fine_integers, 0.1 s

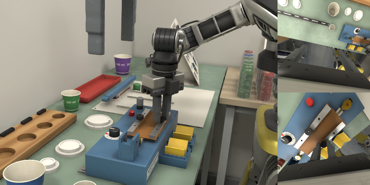R 305 35 918, 0 0 -100, -56 -83 0, 20. L 302 394 1182, 0 0 -100, 0 -100 0, 110. Base. Camera 122 837 1261, 28 -90 -32, -95 -31 4
30536,3539,91812,-30026,9222,23,2027,30239,39371,118210,31402,18,2,11000,0,0,0

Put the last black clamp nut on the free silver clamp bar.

30520,3440,91721,-28212,13804,21,29,30233,39344,118224,31406,18,2,11000,0,-6,-1
